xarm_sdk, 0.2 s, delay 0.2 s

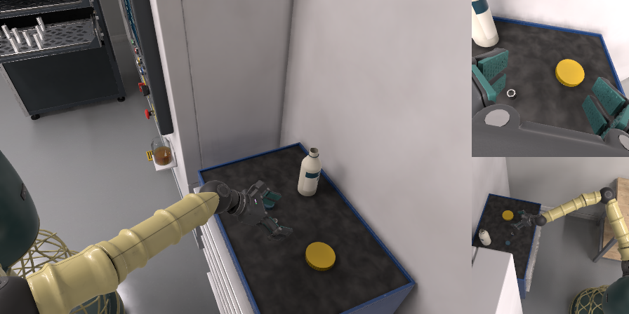R 942 -440 1102, 80 -15 -58, -21 -98 -4, 112. Camera 621 -946 1888, 25 69 -68, 93 -36 -2
arm.set_servo_cartesian([942.0, -440.5, 1101.6, -176.4, -54.7, -14.8])
arm.set_gripper_position(849)

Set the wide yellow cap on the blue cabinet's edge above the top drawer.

arm.set_servo_cartesian([993.3, -510.3, 1051.7, -179.8, -52.9, -18.2])
